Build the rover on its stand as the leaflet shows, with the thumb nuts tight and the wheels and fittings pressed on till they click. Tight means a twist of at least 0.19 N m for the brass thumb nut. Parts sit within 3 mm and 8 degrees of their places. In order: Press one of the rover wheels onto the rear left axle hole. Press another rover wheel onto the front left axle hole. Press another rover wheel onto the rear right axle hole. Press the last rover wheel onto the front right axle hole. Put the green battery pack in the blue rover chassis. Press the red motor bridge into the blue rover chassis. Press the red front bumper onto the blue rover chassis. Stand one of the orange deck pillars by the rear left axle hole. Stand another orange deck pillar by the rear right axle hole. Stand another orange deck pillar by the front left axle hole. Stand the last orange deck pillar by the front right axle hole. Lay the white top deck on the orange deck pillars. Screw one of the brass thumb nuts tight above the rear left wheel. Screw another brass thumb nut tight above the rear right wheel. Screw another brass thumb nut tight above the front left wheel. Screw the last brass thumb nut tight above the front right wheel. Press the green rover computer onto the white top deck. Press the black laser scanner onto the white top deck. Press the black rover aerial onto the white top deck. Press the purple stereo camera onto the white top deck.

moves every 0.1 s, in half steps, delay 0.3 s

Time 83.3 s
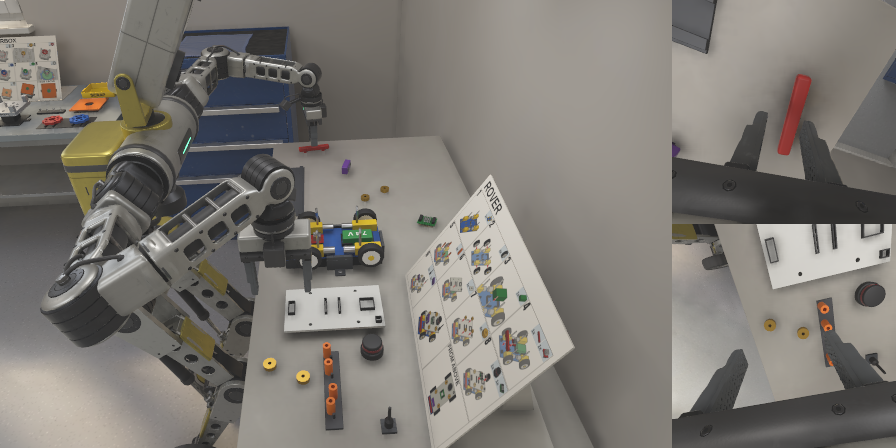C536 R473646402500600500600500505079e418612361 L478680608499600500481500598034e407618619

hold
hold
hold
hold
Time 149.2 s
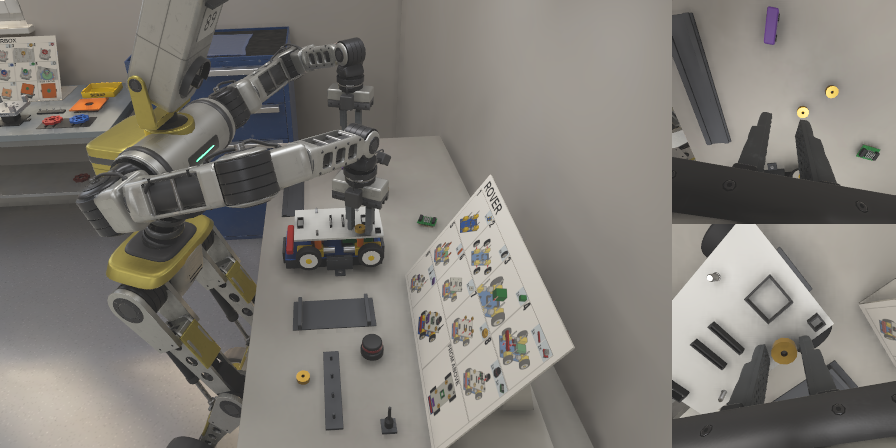C536 R510665467500600501597500478032e465598411 L507647549500600499596500471026e465615603

R500500500499384498500
R498500501502384499500
R500500500500384500500
R502500499500382500500
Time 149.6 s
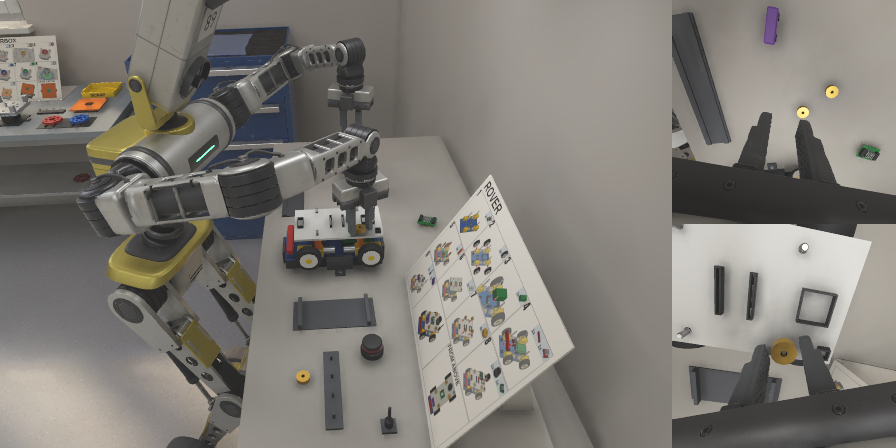C536 R510665467500600500578500562032e465601410 L507647549500600500596500471026e465615603

R500500503500382500500
R500500500499384498500e502508499
R500500500500384500500
R500500500500400500469
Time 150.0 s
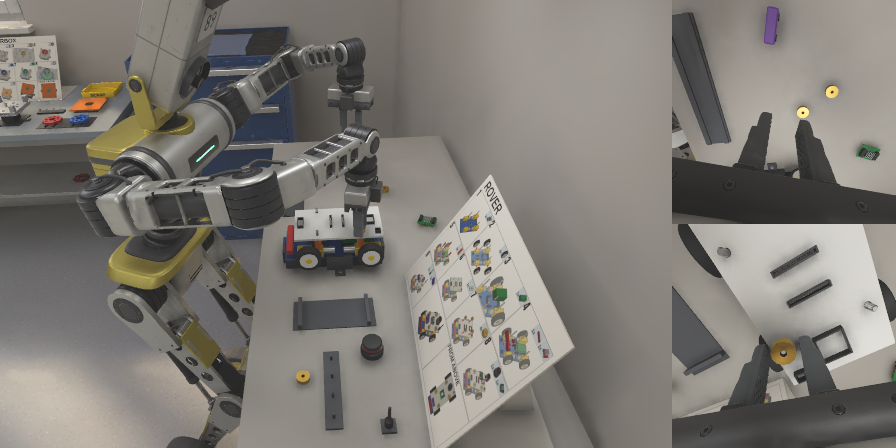C536 R510665467500600500500500600032e466605409 L507647549500600499596500471026e465615603

R500500500500484500500
R500500500500572500500
R500500500500610500500e497484503
R500500500500616500500
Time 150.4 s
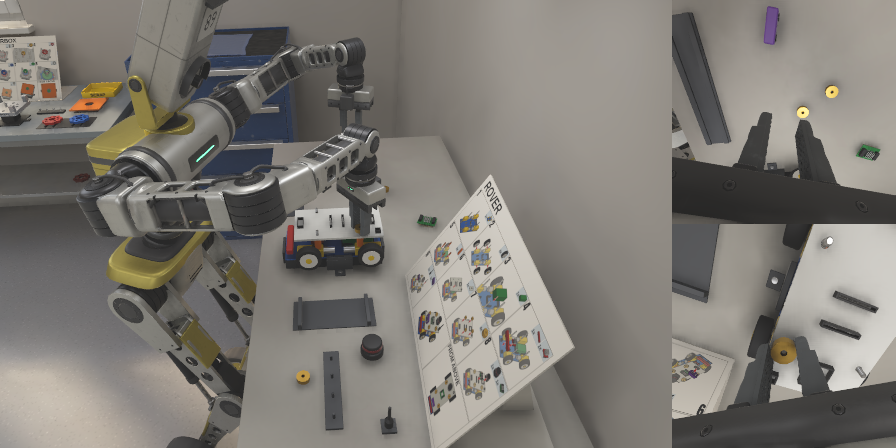C536 R510665467500600500447500585024e466607409 L507647549500600500596500471026e465615603

R498500501500616500500
R498500501500616500500
R498500501501616502500e498484504
R498500501501616502500
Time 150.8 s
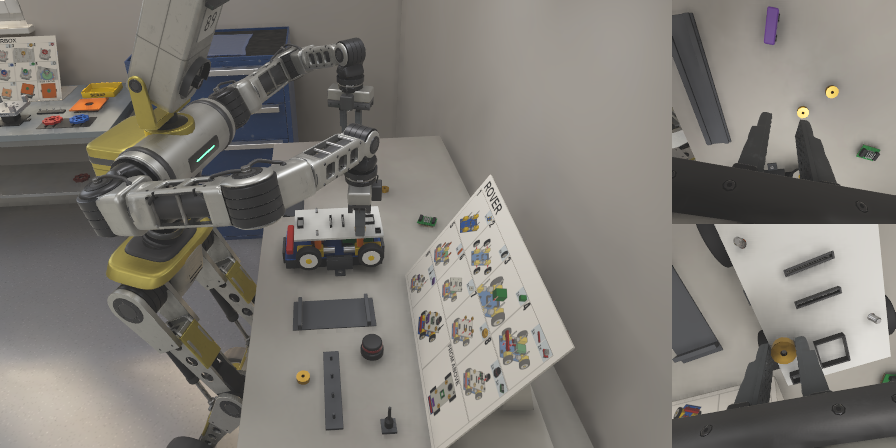C536 R510665467500600500530500595024e466604409 L507647549500600500596500471026e465615603

R498500501500616500500
R498502501500616500500
R498502501501616502500e498480510
R500502503501616502500
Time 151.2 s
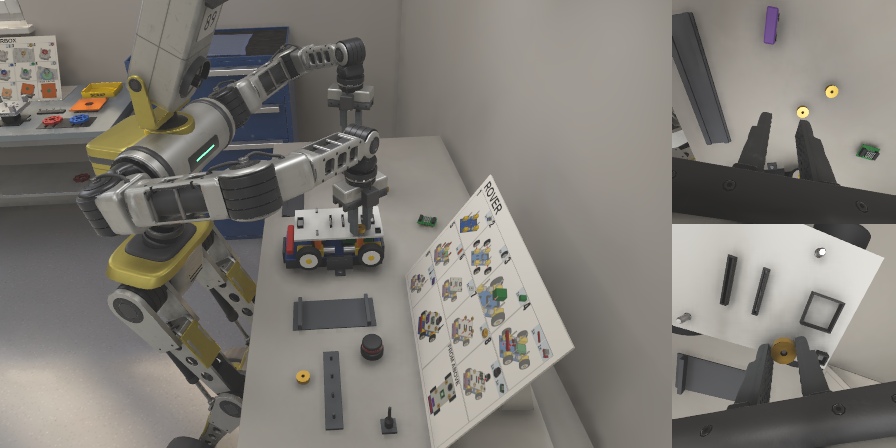C536 R510665467500600501588500547024e465601410 L507647549500600499596500471026e465615603

R500502503498616501500
R501502502500618503500
R501502502501618502500
R501502502500616500500e493478511
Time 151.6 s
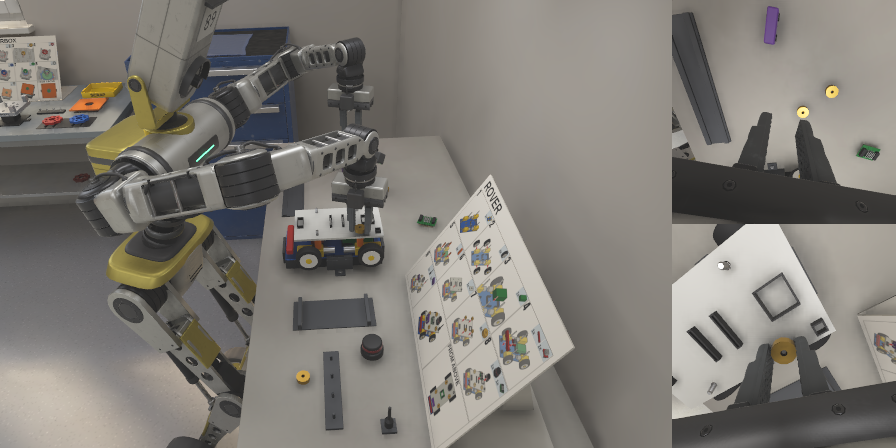C536 R510665467500600500587500450024e464596412 L507647549500600500596500471026e465615603

R501502502500616500500
R501502502500616500500
R500502500500616500500
R500502500500616500500e491472520
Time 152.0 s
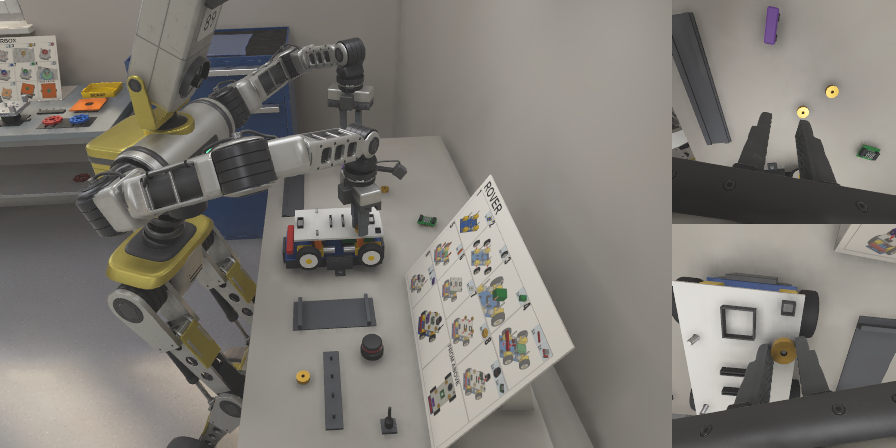C536 R510665467500600500515500401024e463592415 L507647549500600500596500471026e465615603

R500502500500616500500
R500502500500616500500
R500502500500616500500
R500502500501616502500
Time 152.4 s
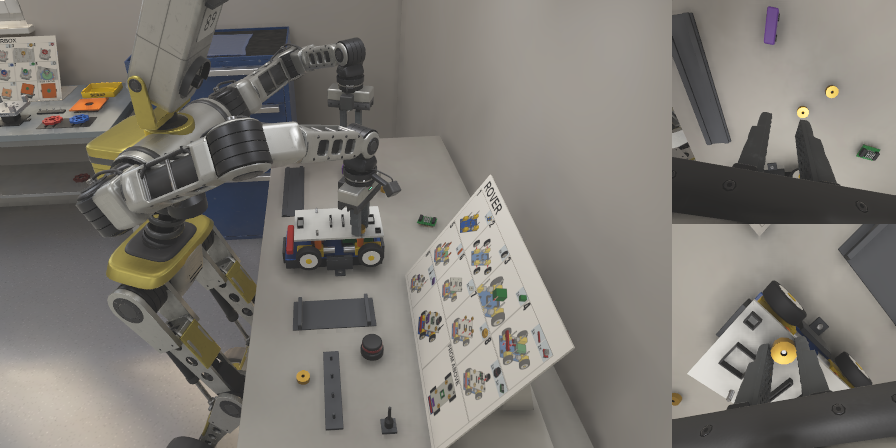C536 R510665467500600501432501426024e461586419 L507647549500600500596500471026e465615603

R500502500501616502500
R500502500498608501500
R500502500498568501500
hold
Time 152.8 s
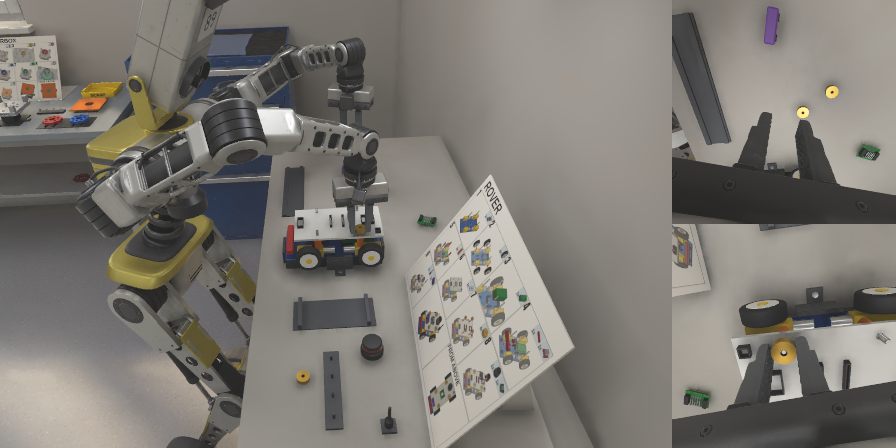C536 R510665467500600501400500507024e459581424 L507647549500600500596500471026e465615603

hold
hold
R500502500500450500510
R500502500500400500507
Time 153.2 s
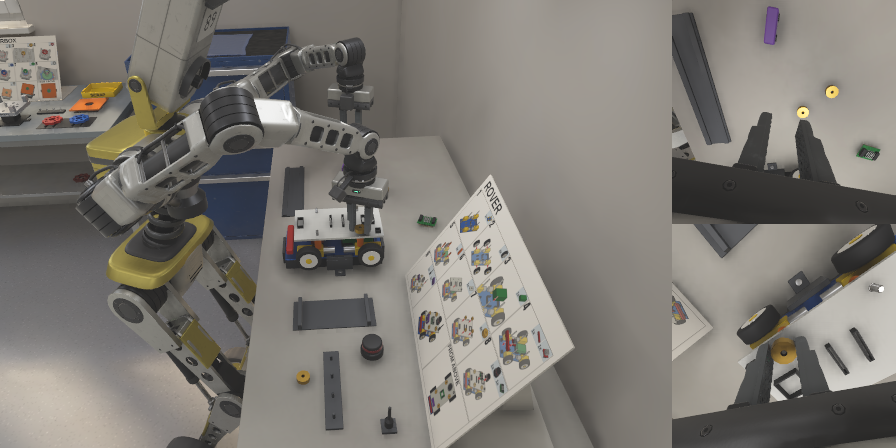C536 R510665467500600500407500536024e458579426 L507647549500600500596500471026e465615603

R500500500500384500500
R502498499500384500500
R500498500500384500500
R500500500500384500500e508520481
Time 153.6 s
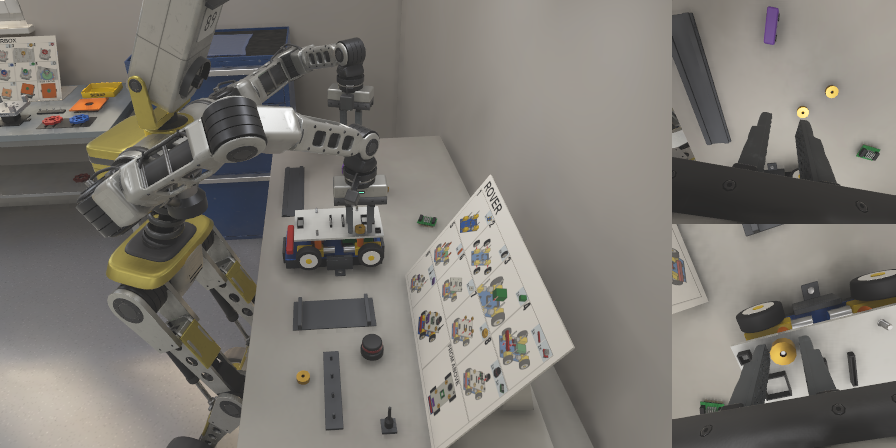C536 R510665467500600500401500488031e460582423 L507647549500600500596500471026e465615603

R500500500500384500500
R500500500502384499500
R500500500502384499500
R500500500500384500500
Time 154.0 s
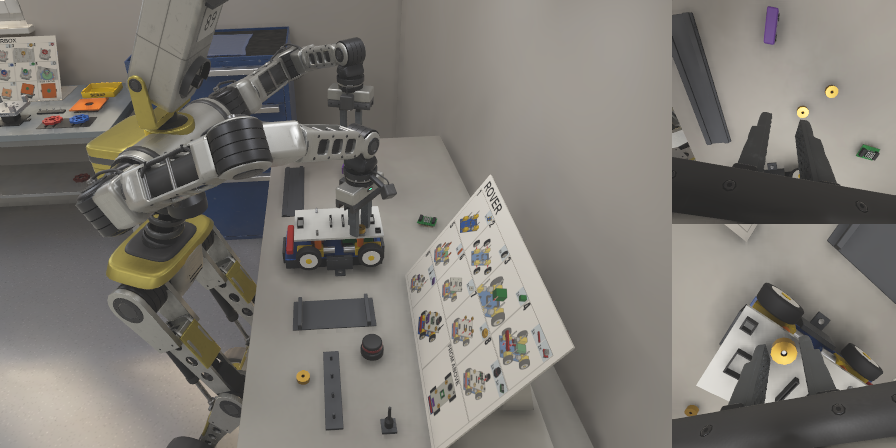C536 R510665467500600500447500415031e462587418 L507647549500600499596500471026e465615603

R500502500500384500500
R502502499502384499500e504518489
R500500500502384499500
R498500501499384498500
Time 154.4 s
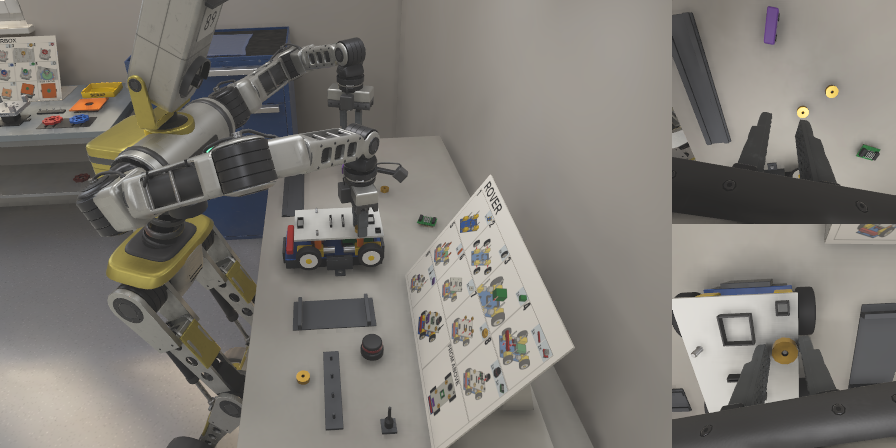C536 R510665467499600501543501410031e464594413 L507647549500600499596500471026e465615603

R500500500499384498500
R500500500500384500500
R500500500500384500500
R500500500500384500500e502512496
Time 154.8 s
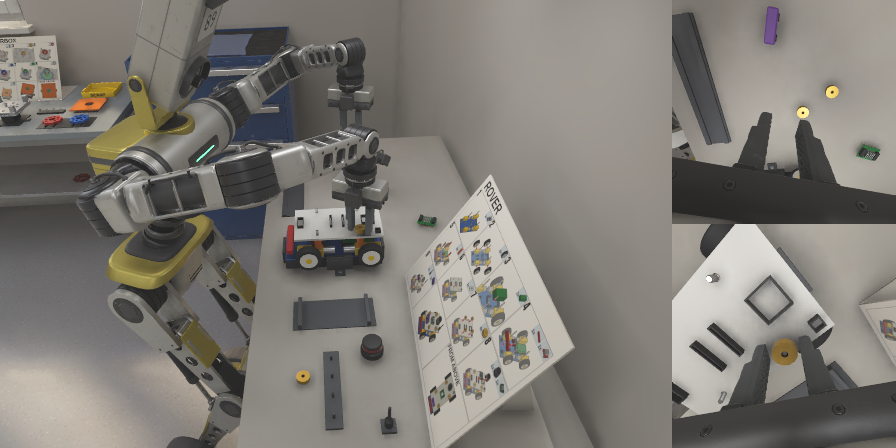C536 R510665467500600500597500478031e465598411 L507647549500600499596500471026e465615603

R500500500500382500500
R500500500500382500500
R500502500500384500500
R500500500500384500500
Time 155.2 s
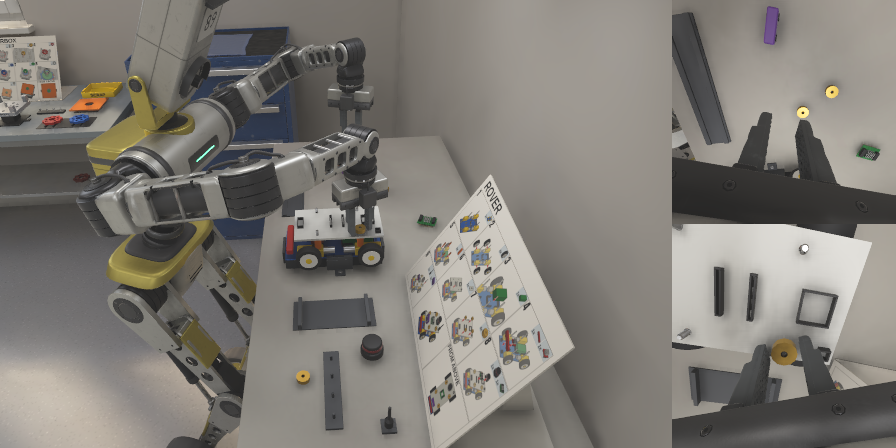C536 R510665467500600500578500562031e466602410 L507647549500600500596500471026e465615603

R500500500500384500500
R500500500500384500500e500508497
R500500500500384500500
R500500500500400500469
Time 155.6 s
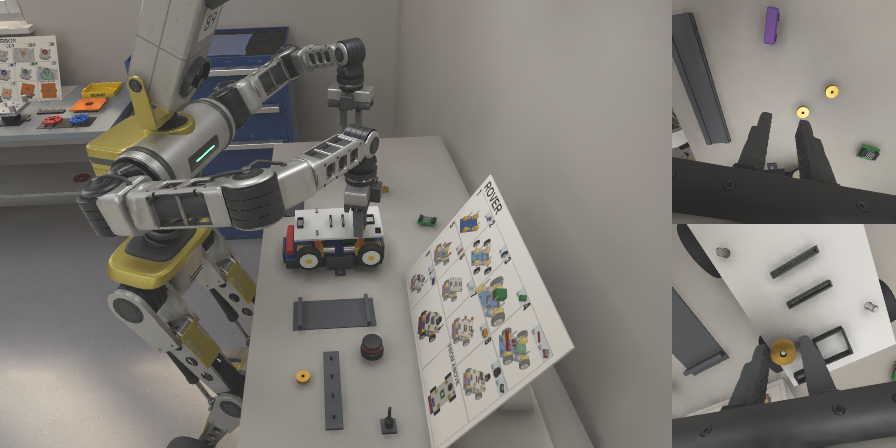C536 R510665467500600500500500600031e466606409 L507647549500600499596500471026e465615603

R500500500500484500500
R500500500500572500500
R500500500500608500500
R500500500500616500500e497482503
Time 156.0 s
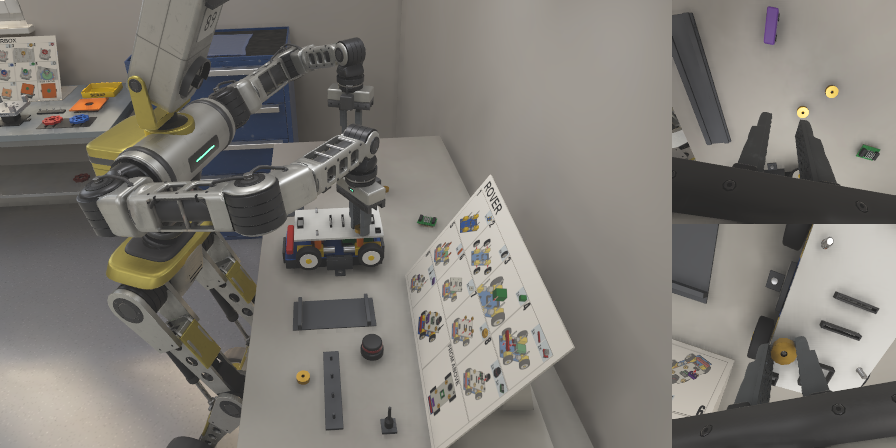C536 R510665467500600500447500585024e466607409 L507647549500600500596500471026e465615603

R500500500500618500500
R500500500500616500500
R500500500500616500500
R500500500500616500500
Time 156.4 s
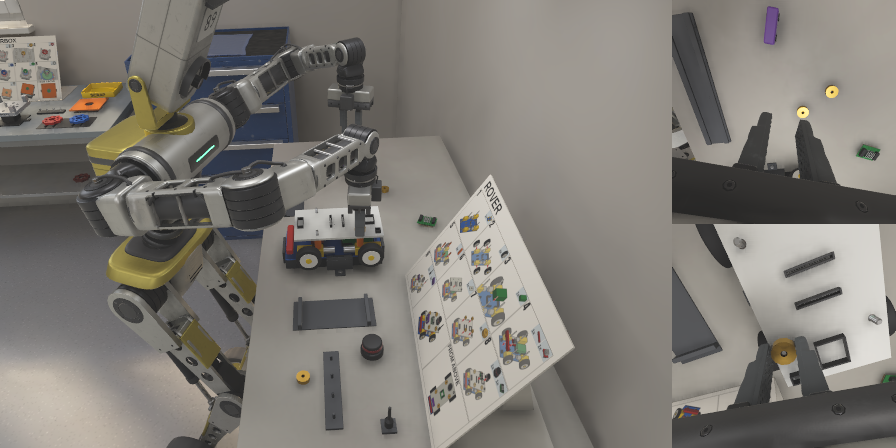C536 R510665467500600501530499595024e466604409 L507647549500600500596500471026e465615603

R500500500500616500500e498482507
R500500500501616502500
R500500500501616502500
R500500500498616501500e496478511
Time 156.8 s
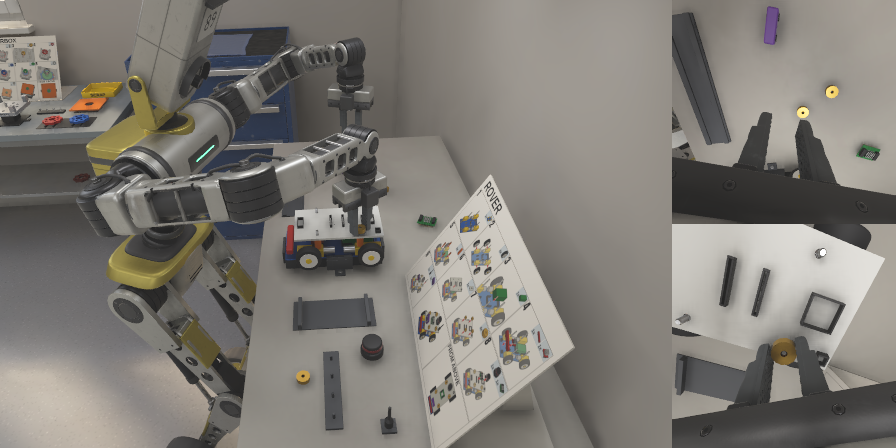C536 R510665467500600500593500537024e465601410 L507647549500600500596500471026e465615603

R500500500498618501500
R500502500500618500500
R500502500501616502500
R500502500501616502500e494478512
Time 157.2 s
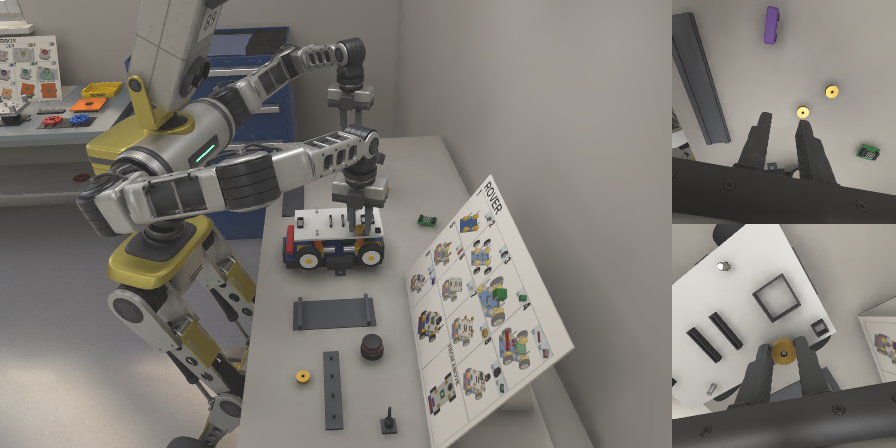C536 R510665467500600500587500450024e465597412 L507647549500600499596500471026e465615603

R500500500500616500500
R500500500498616501500
R500500500498616501500
R500502500500616500500
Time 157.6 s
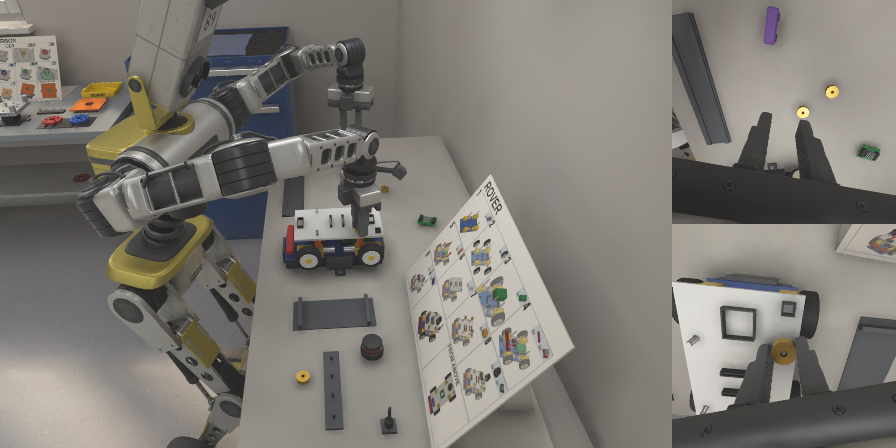C536 R510665467500600501515501401024e463592414 L507647549500600500596500471026e465615603

R500502500500616500500
R500502500498616501500e492474525
R500502500500616503500
R500502500500616500500
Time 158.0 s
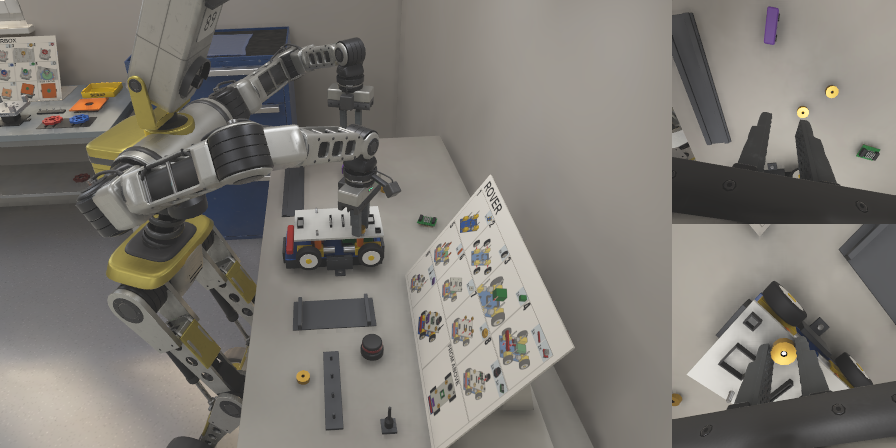C536 R510665467500600501432501426024e462587417 L507647549500600500596500471026e465615603

R500502500500616500500
R500502500498600501510
R500500500498518501507
R500498500500430500500
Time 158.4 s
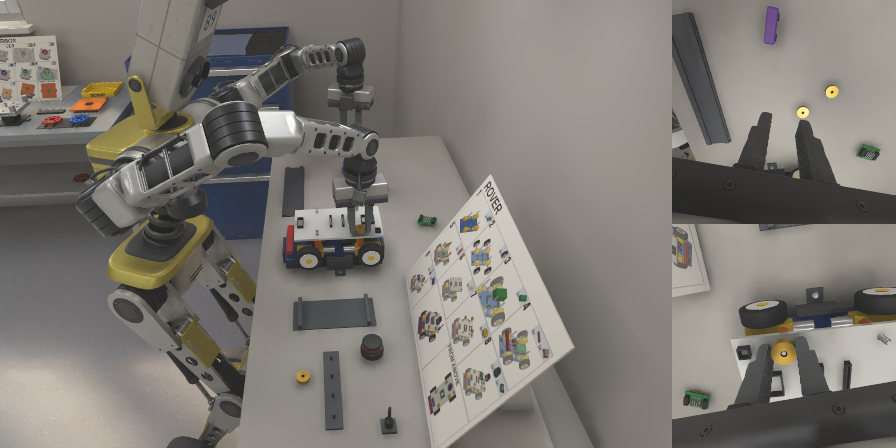C536 R510665467500600501400500507024e460582423 L507647549500600500596500471026e465615603

R500500500502390499500
R500502500500382500500
R500500500500384500500
R500500500500384500500e506520482
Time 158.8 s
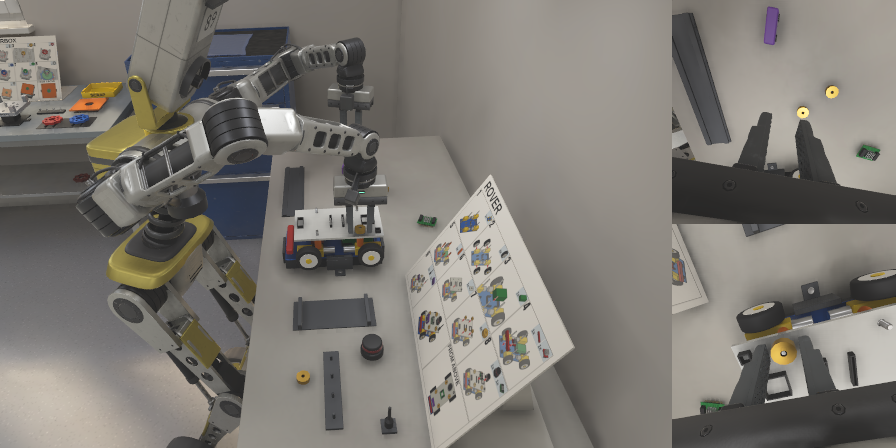C536 R510665467500600501403500477031e461584421 L507647549500600500596500471026e465615603

R502500499500384500500
R501500502502384499500
R500500500502384499500
R499500498500384500500
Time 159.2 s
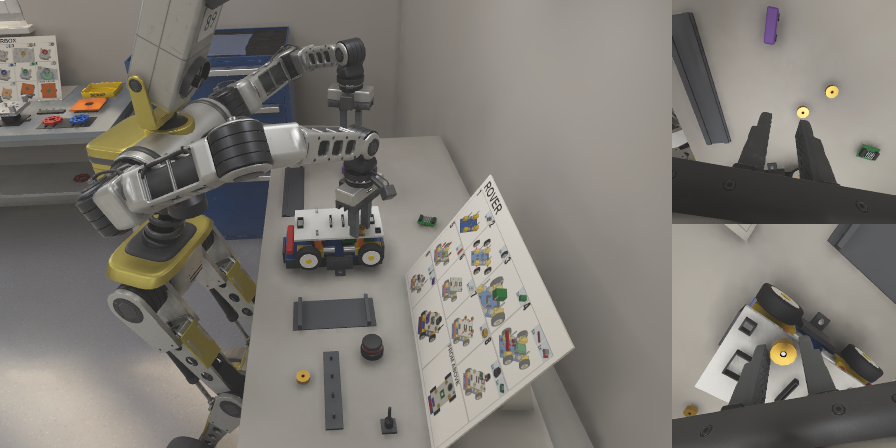C536 R510665467500600500457500410031e463589417 L507647549500600499596500471026e465615603

R500500500500384500500
R500500500502384499500e505514493
R500500500502384499500
R500500500499384498500
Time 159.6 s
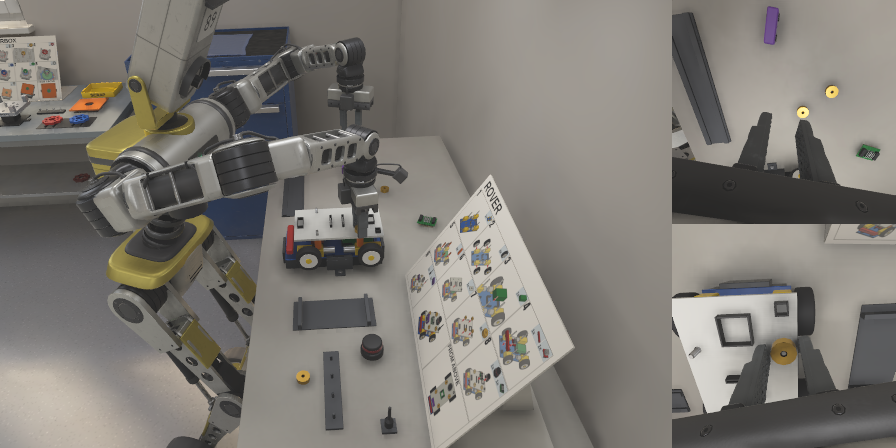C536 R510665467500600500544501410031e464595413 L507647549500600499596500471026e465615603

R500500500500384500500
R500500500500384500500
R500500500500384500500
R500502500500384500500
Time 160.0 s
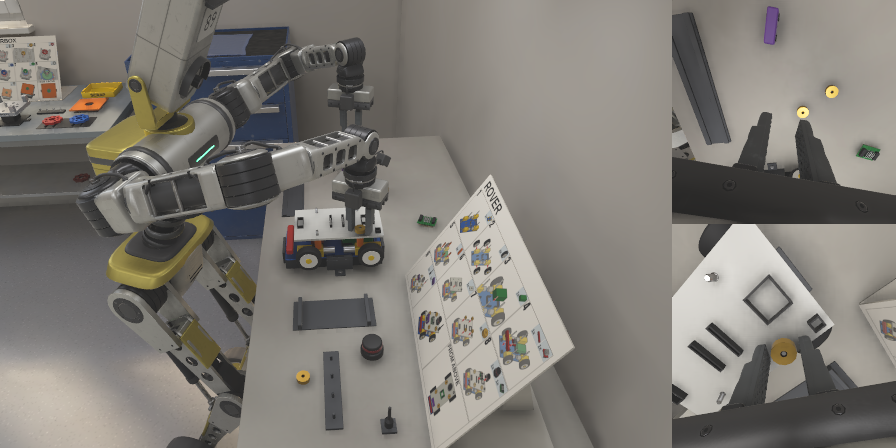C536 R510665467500600500597500478031e465598411 L507647549500600499596500471026e465615603

R500500500500384500500
R500500500500384500500e501512494
R500500500500384500500
R498500501500382500500
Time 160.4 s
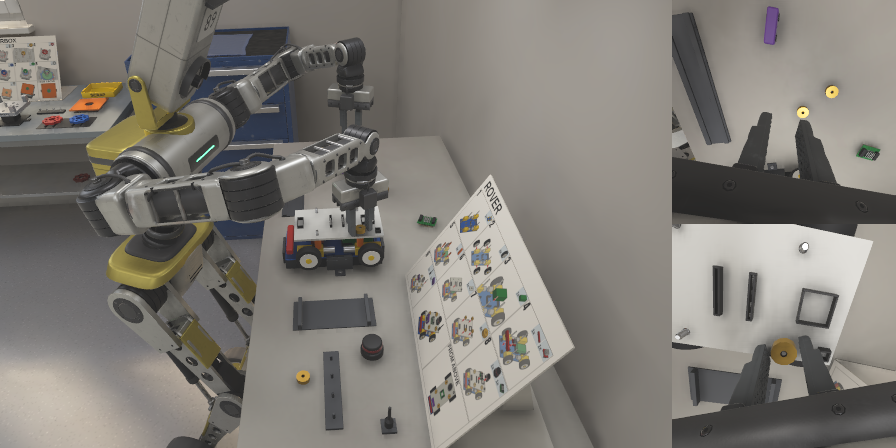C536 R510665467500600500578500562031e466603410 L507647549500600500596500471026e465615603

R500500500502384499500
R500502500500384500500e500508497
R500500500500384500500
R500500500500392500500
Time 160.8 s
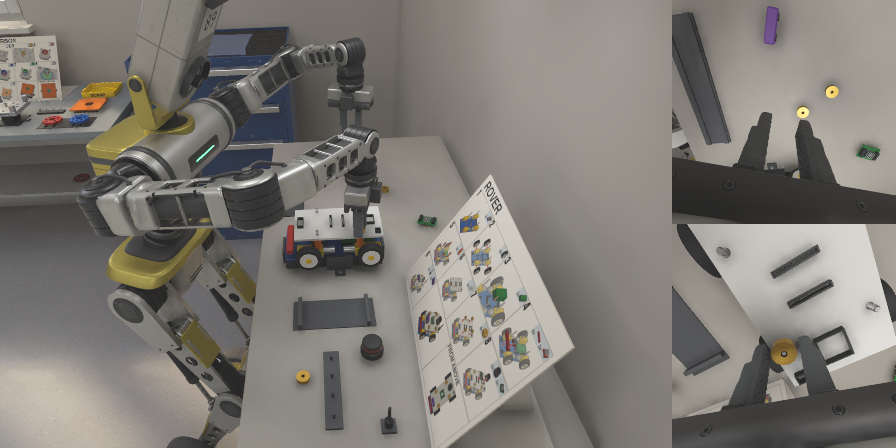C536 R510665467500600501501499600031e466606409 L507647549500600499596500471026e465615603

R500500500500434500500
R500500500500478500500
hold
hold
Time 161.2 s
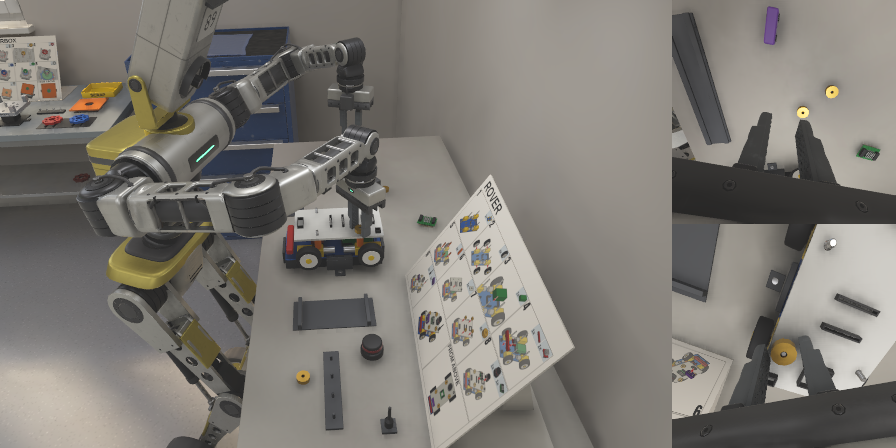C536 R510665467500600501434499575031e467608409 L507647549500600500596500471026e465615603

R500500500500550500469
R500500500500598500500
R500500500500614500500e498482504
R500500500500616500500
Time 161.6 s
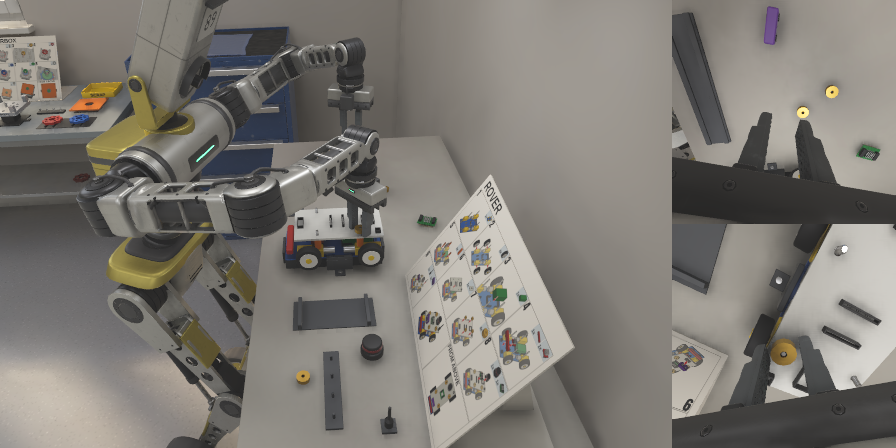C536 R510665467500600501445499583024e467608409 L507647549500600500596500471026e465615603

R500500500500618500500
R500500500498618501500
R500500500498616501500
R500500500500616500500
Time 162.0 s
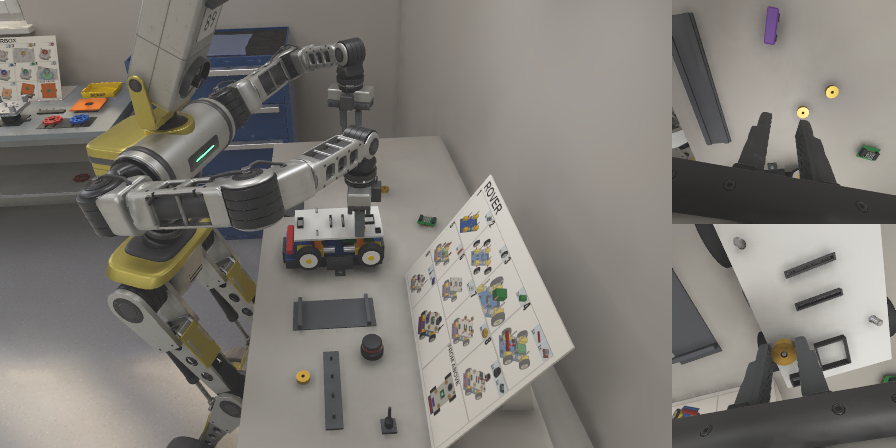C536 R510665467500600501530499595024e466604409 L507647549500600500596500471026e465615603

R500500500500616500500e497482505
R500500500500616500500
R500500500500616500500
R500500500501616502500
